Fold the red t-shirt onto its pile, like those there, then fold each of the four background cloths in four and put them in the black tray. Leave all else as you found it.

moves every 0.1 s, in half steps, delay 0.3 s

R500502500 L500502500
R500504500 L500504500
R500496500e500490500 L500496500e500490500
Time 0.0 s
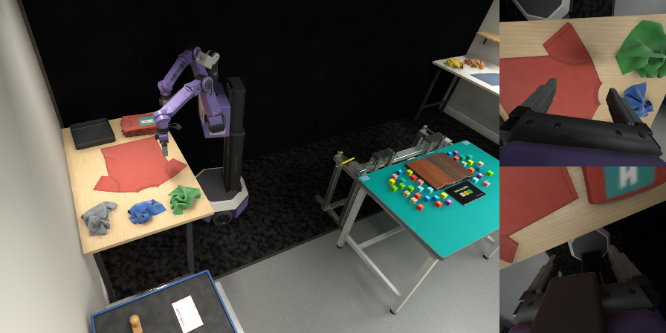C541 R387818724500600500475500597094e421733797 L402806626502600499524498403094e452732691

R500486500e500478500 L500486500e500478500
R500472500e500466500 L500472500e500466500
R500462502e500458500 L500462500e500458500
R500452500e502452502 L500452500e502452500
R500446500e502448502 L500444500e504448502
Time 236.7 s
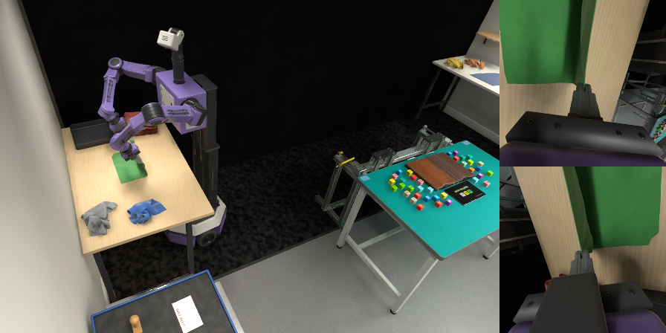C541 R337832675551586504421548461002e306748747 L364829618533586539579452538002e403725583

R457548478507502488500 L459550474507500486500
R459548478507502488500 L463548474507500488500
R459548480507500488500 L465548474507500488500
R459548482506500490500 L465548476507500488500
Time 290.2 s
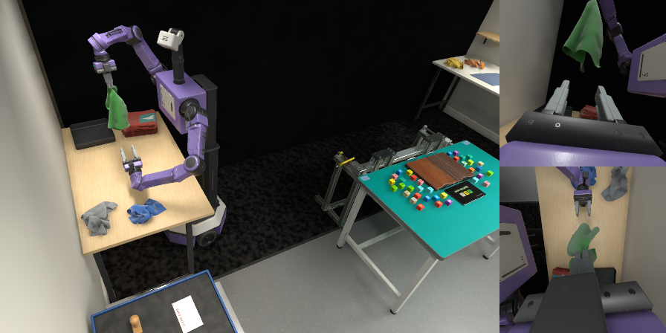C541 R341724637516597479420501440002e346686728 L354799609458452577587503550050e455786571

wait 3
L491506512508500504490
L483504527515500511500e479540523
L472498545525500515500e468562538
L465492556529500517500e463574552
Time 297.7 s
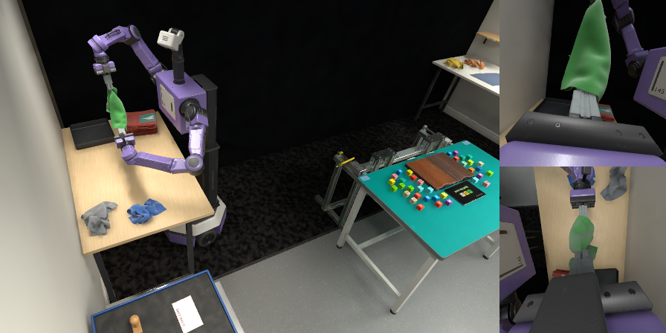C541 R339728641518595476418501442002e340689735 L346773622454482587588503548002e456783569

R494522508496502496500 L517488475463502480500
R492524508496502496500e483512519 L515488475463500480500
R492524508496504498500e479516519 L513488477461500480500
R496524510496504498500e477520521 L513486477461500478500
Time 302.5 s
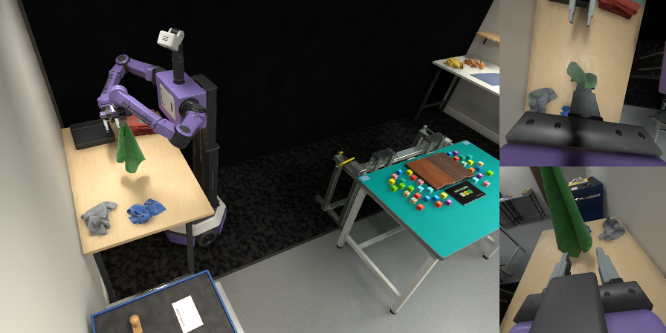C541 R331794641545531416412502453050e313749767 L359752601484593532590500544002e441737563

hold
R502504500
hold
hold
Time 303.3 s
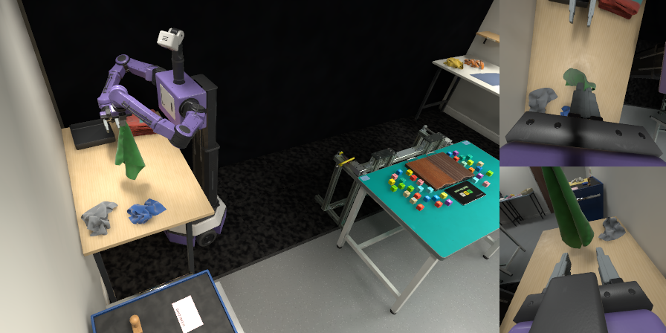C541 R331794641545531416412503453050e313749767 L359752601484593532590500544002e441737563

hold
hold
hold
hold
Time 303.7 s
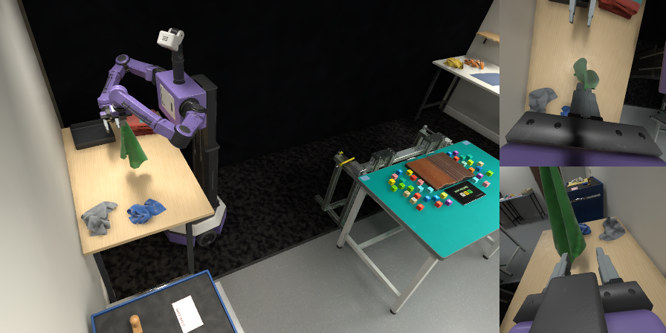C541 R331794641545531416412502453050e313749767 L359752601484593532590500544002e441737563

hold
hold
hold
hold
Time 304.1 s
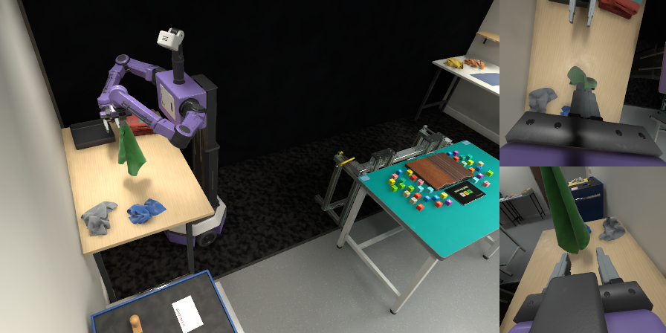C541 R331794641545531416412503453050e313749767 L359752601484593532590500544002e441737563

hold
hold
hold
hold
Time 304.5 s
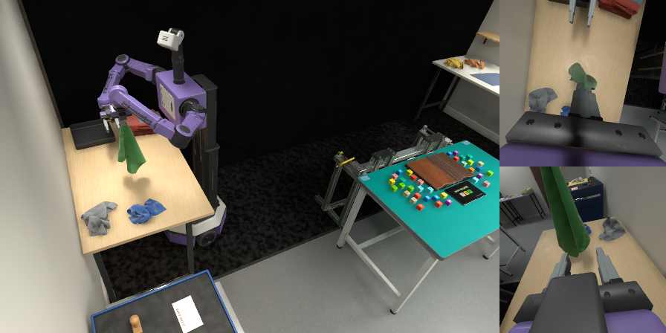C541 R331794641545531416412503453050e313749767 L359752601484593532590500544002e441737563

hold
hold
hold
hold
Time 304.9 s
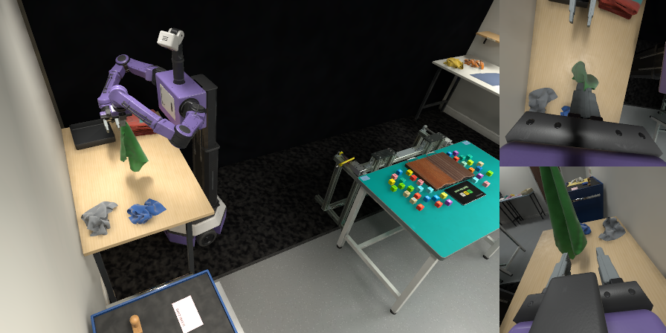C541 R331794641545531416412503453050e313749767 L359752601484593532590500544002e441737563

hold
hold
hold
hold
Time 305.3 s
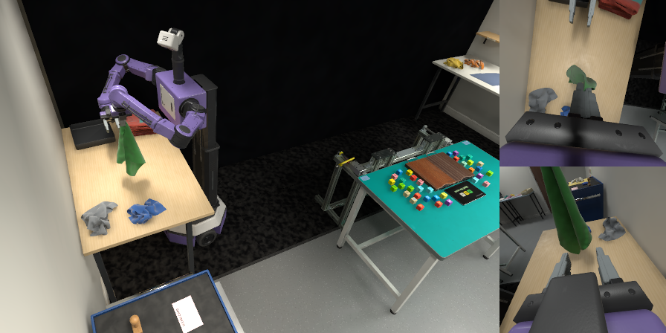C541 R331794641545531416412503453050e313749767 L359752601484593532590500544002e441737563

hold
hold
hold
hold
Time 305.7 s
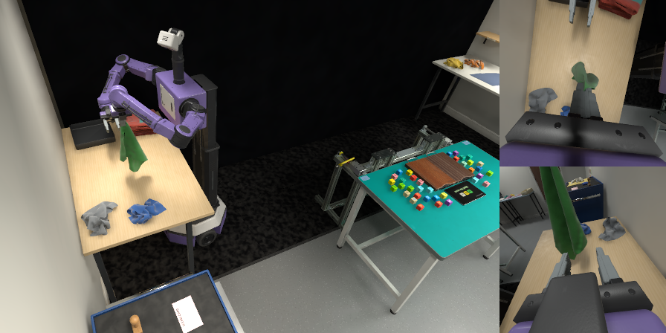C541 R331794641545531416412502453050e313749767 L359752601484593532590500544002e441737563

hold
hold
hold
hold
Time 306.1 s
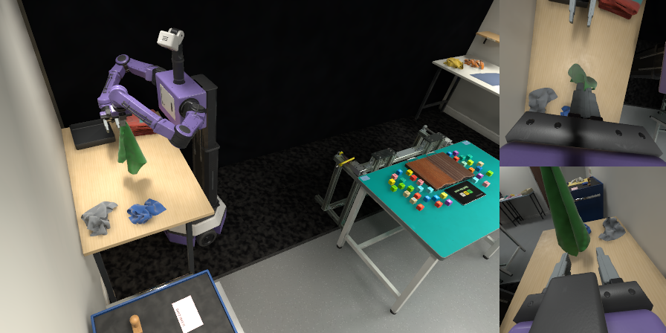C541 R331794641545531416412503453050e313749767 L359752601484593532590500544002e441737563

hold
hold
hold
hold
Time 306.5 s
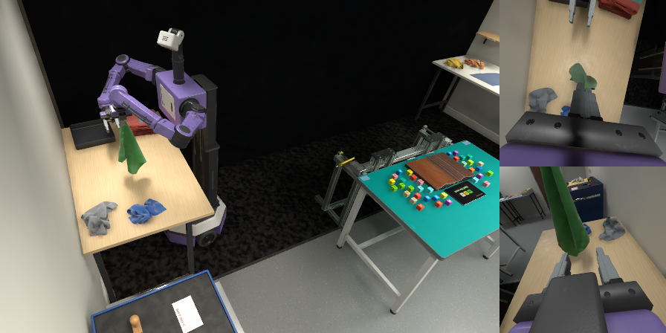C541 R331794641545531416412503453050e313749767 L359752601484593532590500544002e441737563

hold
hold
hold
hold
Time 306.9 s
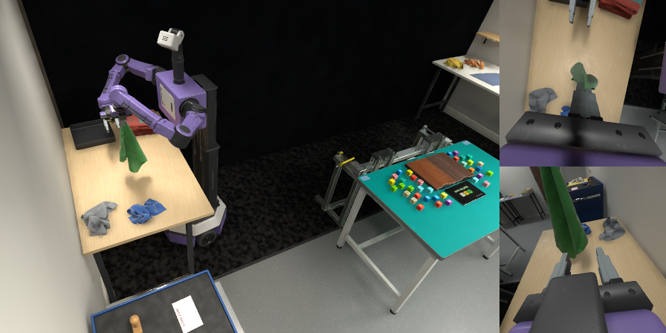C541 R331794641545531416412503453050e313749767 L359752601484593532590500544002e441737563

hold
hold
hold
hold
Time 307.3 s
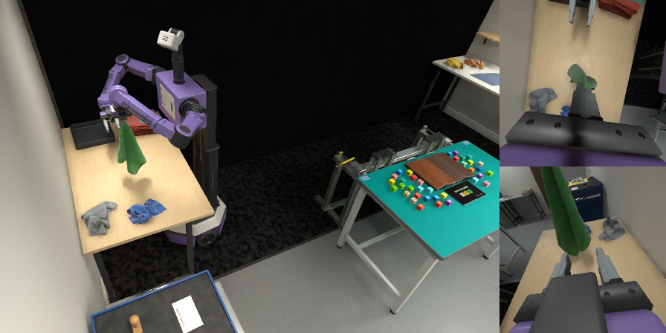C541 R331794641545531416412503453050e313749767 L359752601484593532590500544002e441737563

hold
hold
hold
hold
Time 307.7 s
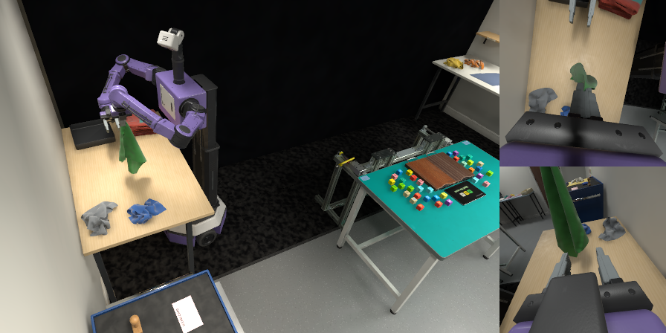C541 R331794641545531416412503453050e313749767 L359752601484593532590500544002e441737563

hold
hold
hold
hold
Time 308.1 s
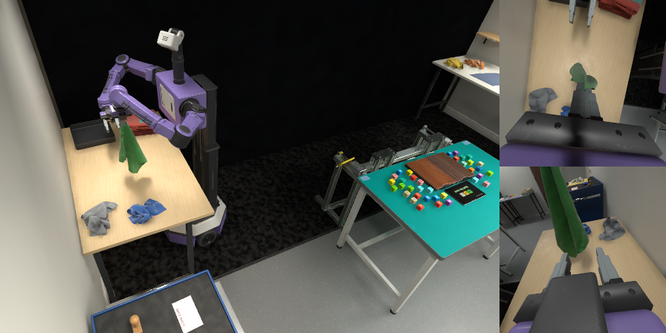C541 R331794641545531416412503453050e313749767 L359752601484593532590500544002e441737563

hold
hold
hold
hold
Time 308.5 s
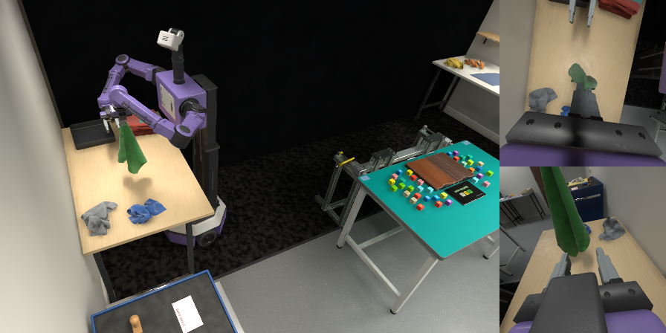C541 R331794641545531416412503453050e313749767 L359752601484593532590500544002e441737563

hold
hold
hold
L500504498494500496500
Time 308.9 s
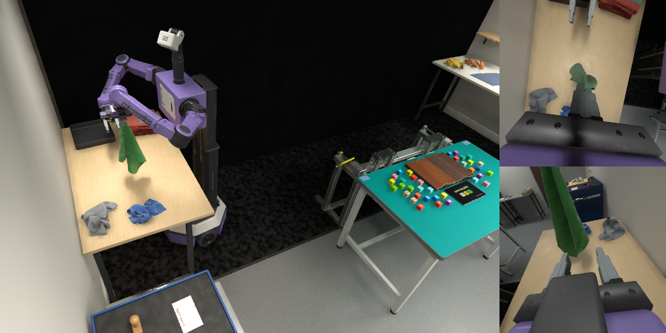C541 R331794641545531416412503453050e313749767 L359752601484593532590500544002e441737563

L500504498488500493500
L500504498481500489500
L500506500475500487500
L502506498469500484500
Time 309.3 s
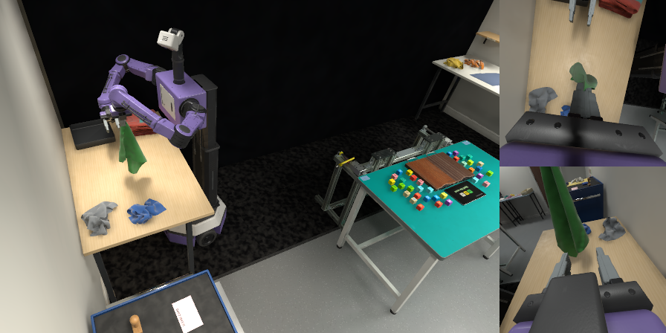C541 R331794641545531416412502453050e313749767 L359752601486594530590499544002e440736563

R500506500 L502506498465500482500
L502504496463500480500
L502504496463500478500
L502506496463500478500
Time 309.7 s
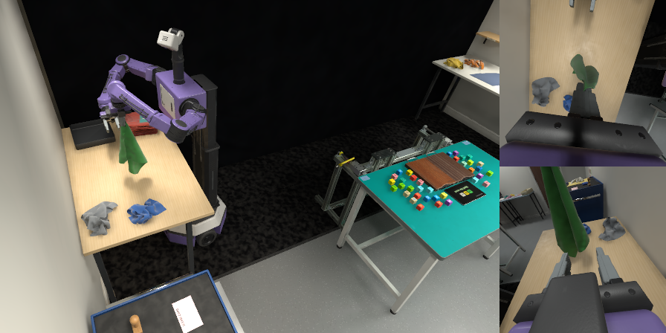C541 R331794641545531416412503453050e313749767 L359751601495599513590499545002e435729566

L502506498463500478500
L502506498463500480500
L504504498461502480500
L504504496461500480500
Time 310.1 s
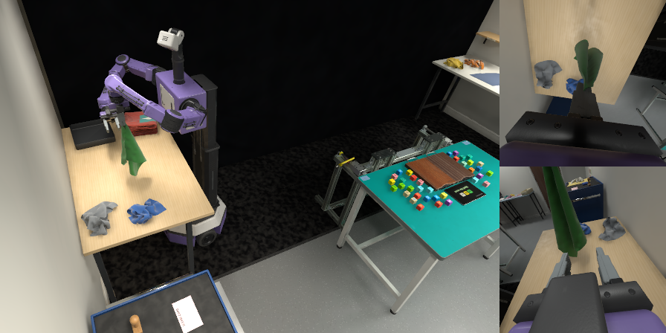C541 R331794641545531416412503453050e313749767 L359751601508599490589498545002e429719572

L502506496463500480500
L502506496467500480500
L502506498469500482500
L502506496475500487500
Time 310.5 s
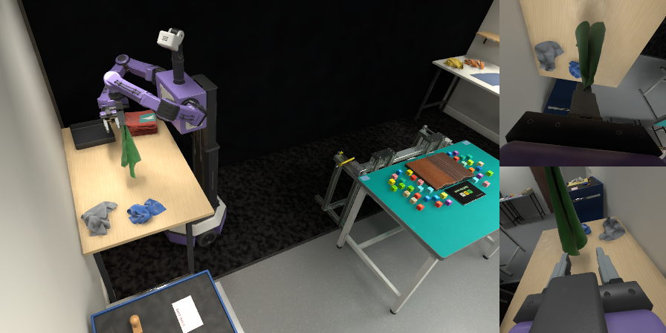C541 R331794641545531416412502453050e313749767 L359751601519593468589497545002e423709580

L500506498480500491500
L500506498
hold
hold
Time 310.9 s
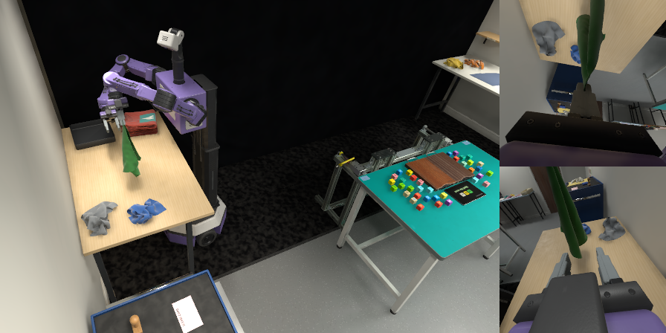C541 R331794641545531416412503453050e313749767 L359751601527584453589497546002e419703588

hold
hold
hold
hold
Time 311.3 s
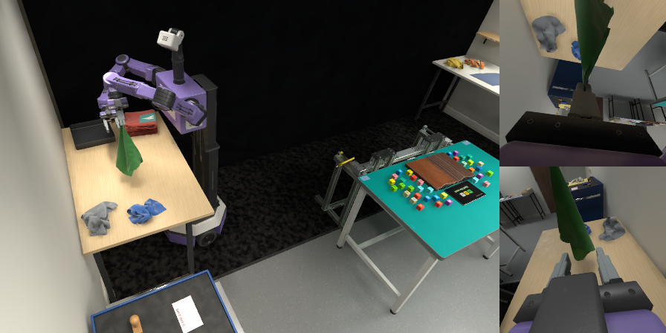C541 R331794641545531416412503453050e313749767 L359751600528583451589497546002e419703589

hold
hold
hold
hold
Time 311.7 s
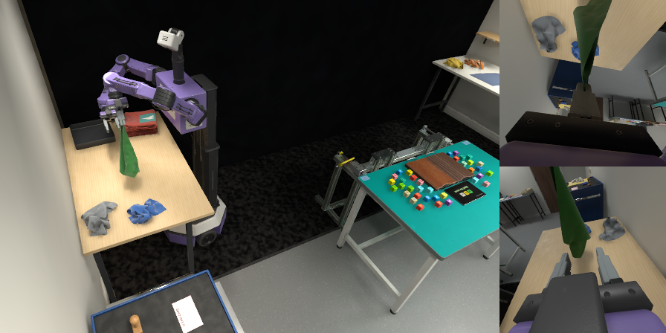C541 R331794641545531416412502453050e313749767 L359751601528583451589497546002e419703589

hold
hold
hold
hold
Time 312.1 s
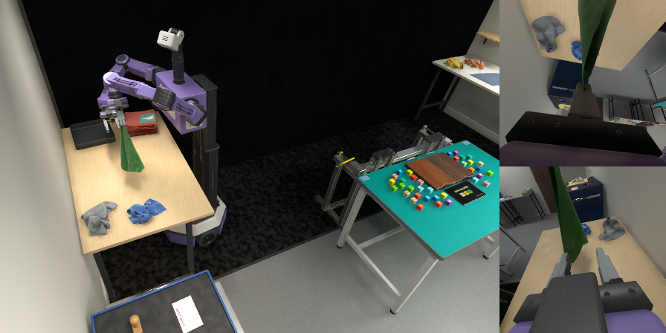C541 R331794641545531416412503453050e313749767 L359751601528583451589497546002e419703589

hold
hold
hold
hold
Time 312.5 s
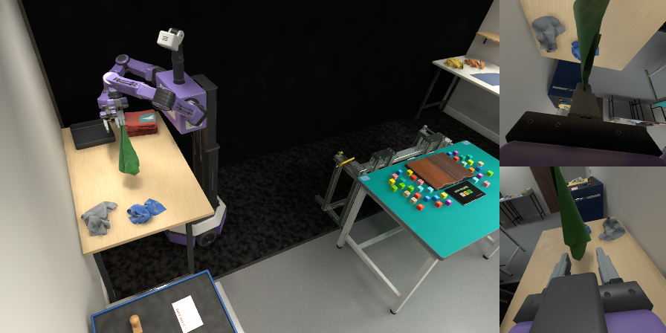C541 R331794641545531416412503453050e313749767 L359751601528583451589497546002e419703589

hold
hold
hold
hold
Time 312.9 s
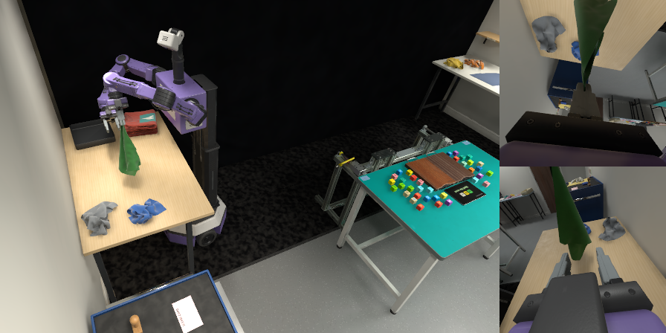C541 R331794641545531416412503453050e313749767 L359751601528583451589497546002e419703589

hold
hold
hold
hold
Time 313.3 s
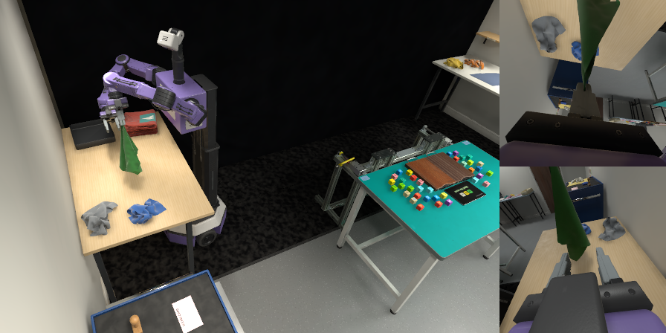C541 R331794641545531416412503453050e313749767 L359751601528583451589497546002e419703589

hold
hold
hold
hold
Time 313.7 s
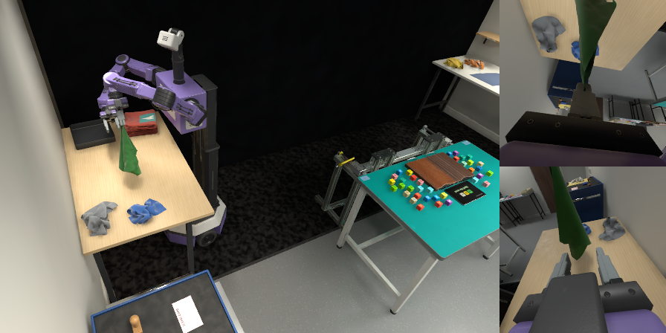C541 R331794641545531416412503453050e313749767 L359751601528583451589497546002e419703589

hold
hold
hold
hold
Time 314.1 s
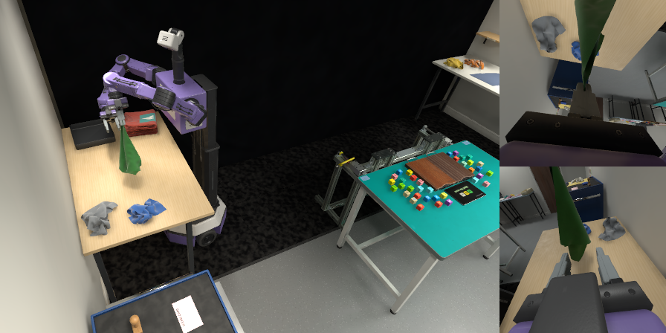C541 R331794641545531416412503453050e313749767 L359751601528583451589497546002e419703589

hold
hold
hold
hold
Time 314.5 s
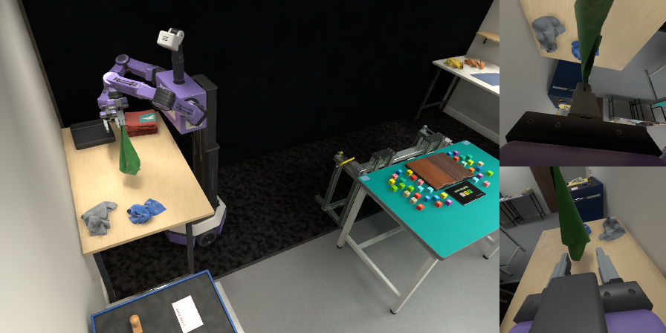C541 R331794641545531416412503453050e313749767 L359751601528583451589497546002e419703589

hold
hold
hold
hold
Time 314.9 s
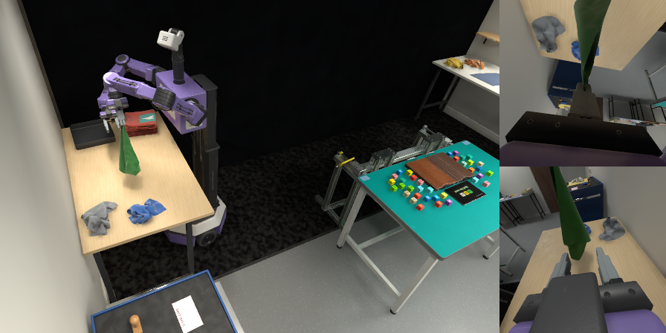C541 R331794641545531416412502453050e313749767 L359751601528583451589497546002e419703589

hold
hold
hold
hold
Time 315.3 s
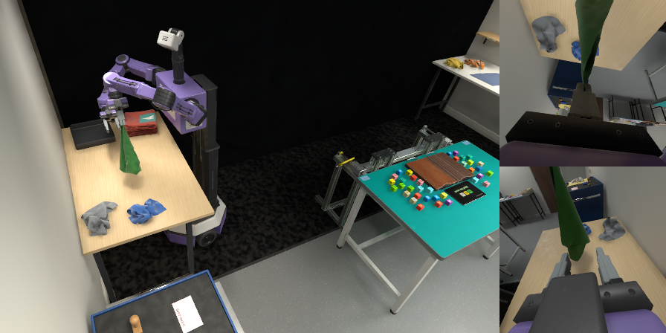C541 R331794641545531416412503453050e313749767 L359751601528583451589497546002e419703589

hold
hold
hold
hold
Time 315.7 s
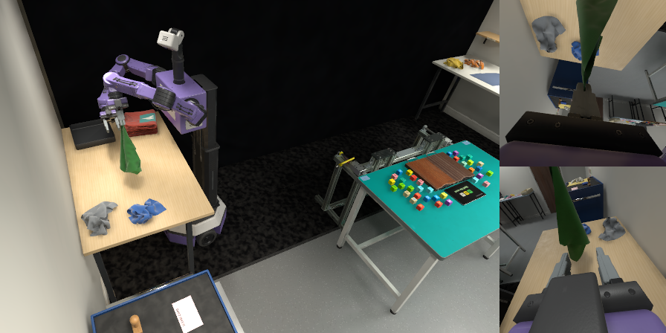C541 R331794641545531416412503453050e313749767 L359751601528583451589497546002e419703589

hold
hold
hold
hold
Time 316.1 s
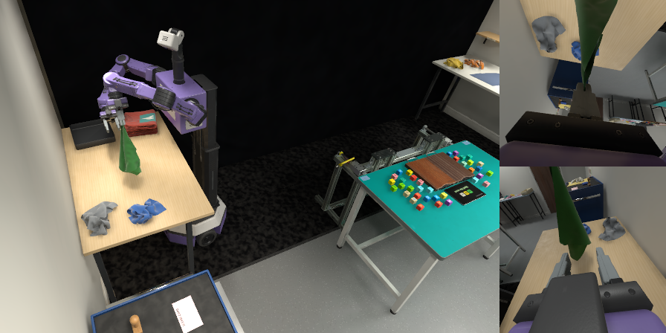C541 R331794641545531416412503453050e313749767 L359751601528583451589497546002e419703589

hold
hold
hold
hold
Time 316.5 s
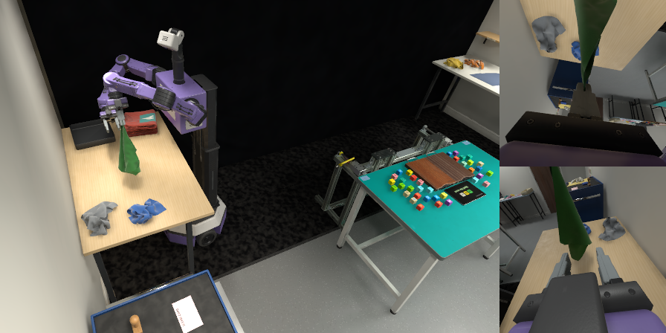C541 R331794641545531416412503453050e313749767 L359751601528583451589497546002e419703589

hold
hold
hold
hold
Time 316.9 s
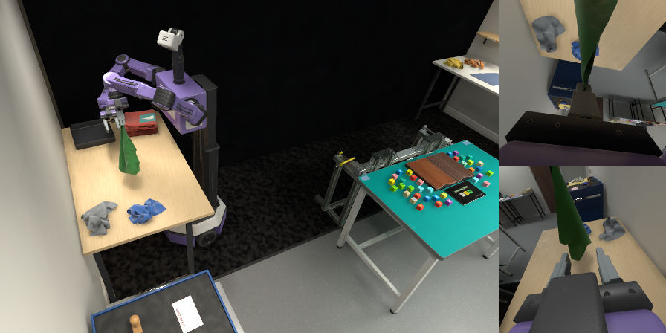C541 R331794641545531416412502453050e313749767 L359751601528583451589497546002e419703589

hold
hold
hold
hold
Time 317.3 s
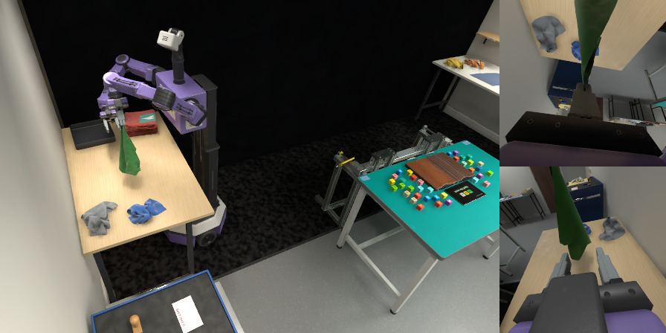C541 R331794641545531416412503453050e313749767 L359751601528583451589497546002e419703589

hold
hold
hold
hold
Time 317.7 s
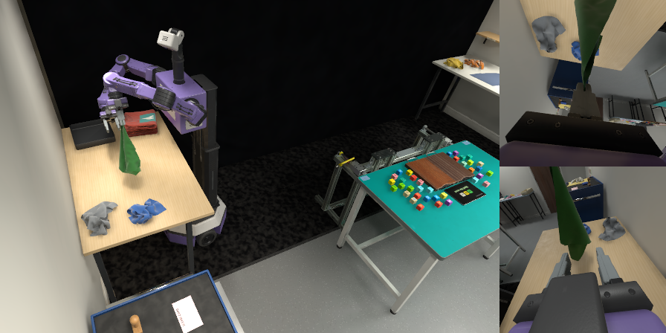C541 R331794641545531416412503453050e313749767 L359751601528583451589497546002e419703589

hold
hold
hold
hold
hold
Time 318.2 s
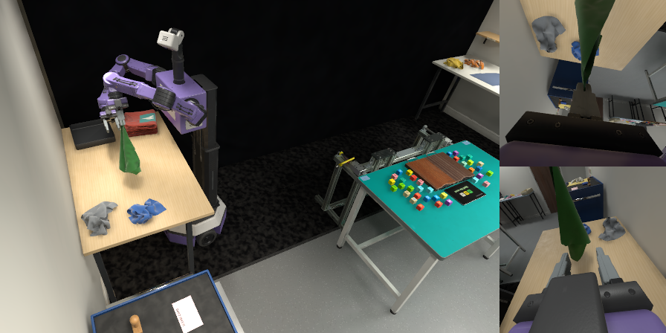C541 R331794641545531416412502453050e313749767 L359751601528583451589497546002e419703589

hold
hold
hold
R512512505498506500500
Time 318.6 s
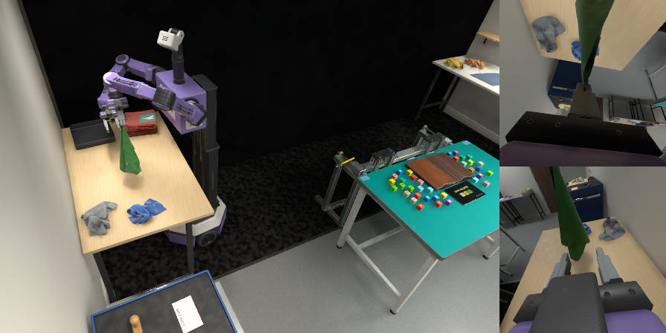C541 R331794641545531416412503453050e313749767 L359751601528583451589497546002e419703589

R524520509498512500500
R541530512496520500500
R551536513494524498500
R556536511494526498500
R552534507494524498500
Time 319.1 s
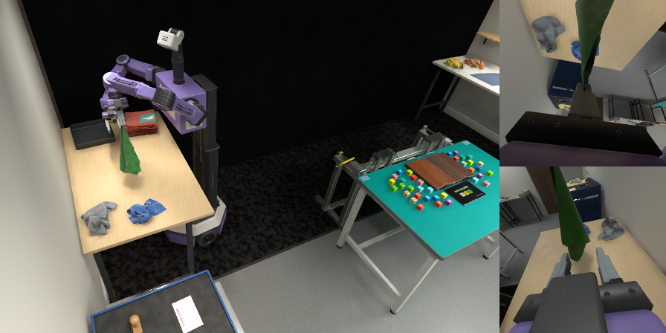C541 R334796642540530413409502459050e314750770 L359751600528583451589497546002e419703589

R550534502496524498500
R548534498496522498500 L500506498
R544532496498522500500
R542532492496524500500e528584505
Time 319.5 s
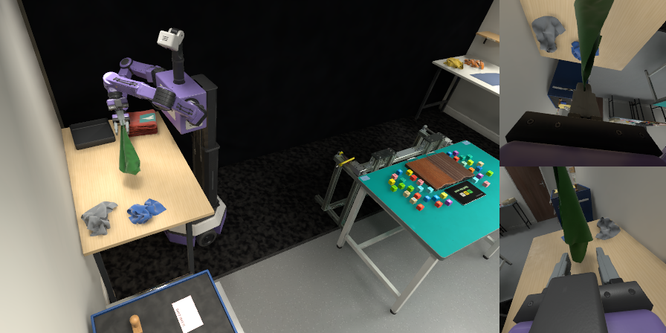C541 R343801643527526407404502473050e317759775 L359751601528583451589497546002e419703589

R547534480496528500500e527594487
R556534465494532498500
R559532451494534498500
R561530441494532500500
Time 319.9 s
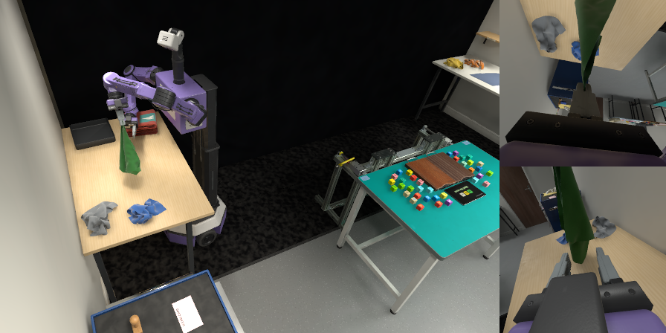C541 R351806641513525404401502487050e322774775 L359751600528583451589497546002e419703589

R551528434496522500500e532606419
R539528432498512500500
R521526433
R507522436
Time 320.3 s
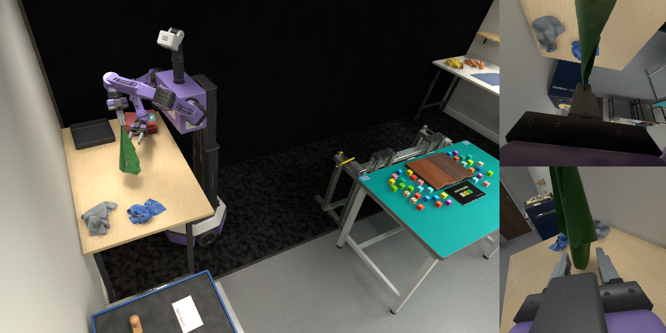C541 R360810630495521402400502505050e327794764 L359751600528583451589497546002e419703588

R495518444
R490514453
R491510472
hold
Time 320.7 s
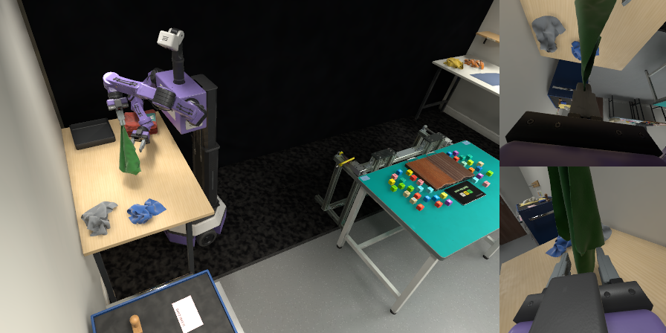C541 R362813619493521402400502507050e328801752 L359751600528583451589497546002e419703589

hold
hold
R500506500500500500460
R500506498500500500460
